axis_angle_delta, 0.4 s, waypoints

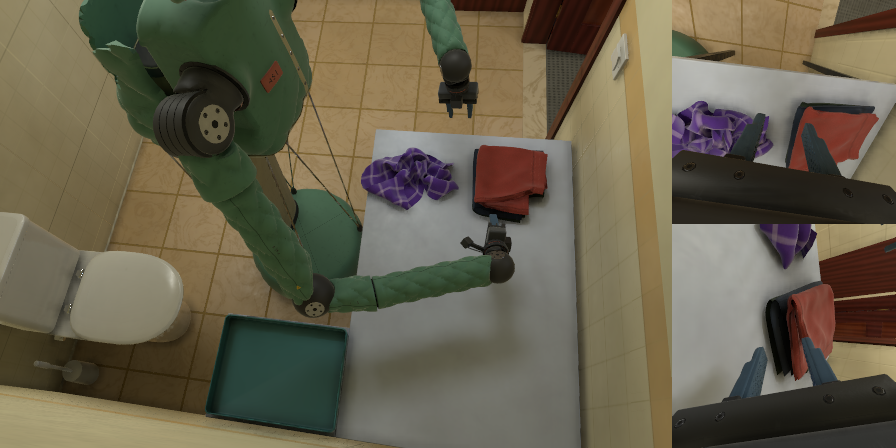R 740 -9 83, -16 80 -57, -12 56 82, 45. L 557 292 175, 19 -3 -98, 98 11 18, 47. Base. Camera 645 -664 1547, -23 33 -92, 94 33 -11

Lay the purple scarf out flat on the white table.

right position: 0.0 0.0 0.0
left position: 0.1 -2.2 -1.8; rotation: 0.12 0.17 -0.98 20.2
base: 0.0 0.0 0.0
